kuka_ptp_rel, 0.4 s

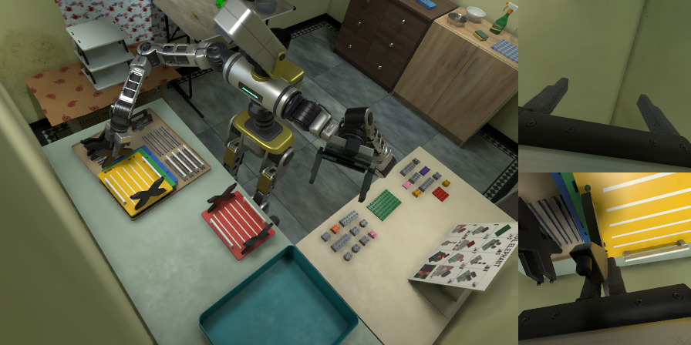R joints 67 62 -81 95 61 -61 44, 531 -345 148, 42 -4 -91, 9 100 0, 12. L joints 145 92 -87 116 -117 80 -146, 393 490 652, 93 34 -17, -34 94 0, 110. Torso joints 478. Base. Camera 875 558 1268, -51 -30 -81, -64 76 12

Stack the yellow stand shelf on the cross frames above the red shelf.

R: PTP_REL {A1 -2.17, A2 -1.03, A3 -0.48, A4 -1.89, A5 -1.50, A6 2.51, A7 0.29}
R: GRIP(0.0)
